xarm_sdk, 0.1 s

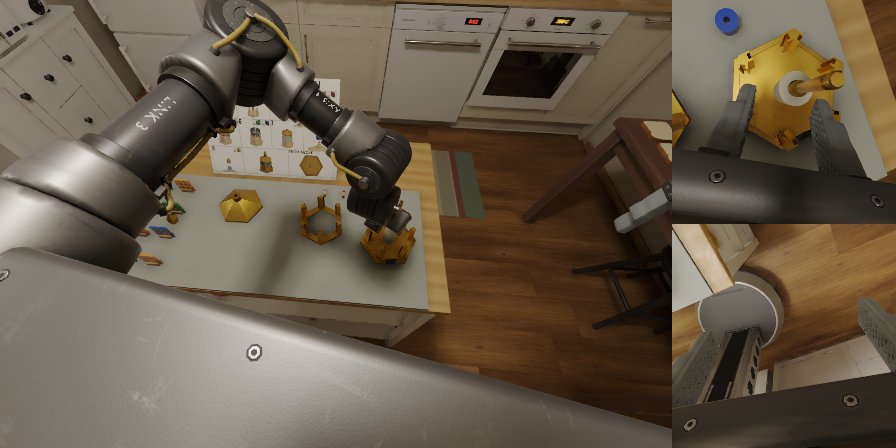R 404 -378 398, 0 0 -100, 0 -100 0, 110. L 488 -16 154, 43 -19 -88, -41 -91 0, 44. Base. Head 15 59. Camera 116 16 718, 49 13 -86, 26 -97 0
right.set_servo_cartesian([403.7, -378.2, 397.8, -180.0, 0.0, -0.1])
right.set_gripper_position(850)
left.set_servo_cartesian([488.3, -15.8, 153.5, 179.8, -28.3, -23.9])
left.set_gripper_position(339)
base.move(0.0, 0.0, 0.0)
head.move(14.9, 59.2)

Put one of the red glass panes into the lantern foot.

right.set_servo_cartesian([403.6, -377.5, 398.2, -180.0, 0.0, -0.1])
left.set_servo_cartesian([474.5, 28.9, 171.8, 180.1, -28.1, -17.4])
left.set_gripper_position(169)
base.move(0.2, 0.0, 0.0)
head.move(14.8, 59.2)
